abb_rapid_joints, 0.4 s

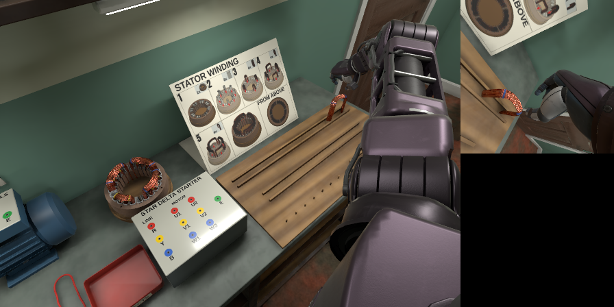R joints -22 100 -64 44 48 24 69, 175 -802 145, -19 -39 -90, 91 -42 -1, 19, tips 12 17 105, 13 62 105, 6 37 63, -9 34 56, -18 33 50. Torso joints 710. Base. Camera 161 58 674, 32 -59 -74, -90 -43 -4
MoveAbsJ [-22.0,99.6,-63.9,44.0,48.2,23.7,69.5], vmax, fine, tool0;
g_MoveTo 19.3;
Set_thumb [12.2,17.4,104.6];
Set_index [12.6,61.9,105.1];
Set_middle [5.6,36.7,62.8];
Set_ring [-8.5,33.6,55.6];
Set_little [-18.2,33.0,50.2];
Set_torso [710.3];
Set_base [0.0,0.0,0.0];

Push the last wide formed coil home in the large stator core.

MoveAbsJ [-22.0,100.6,-64.9,44.6,49.4,24.1,69.3], vmax, fine, tool0;
g_MoveTo 19.2;
Set_thumb [12.3,17.0,104.6];
Set_middle [5.6,36.6,62.8];
Set_ring [-7.8,33.7,55.5];
Set_little [-18.0,33.1,50.3];
Set_torso [670.9];
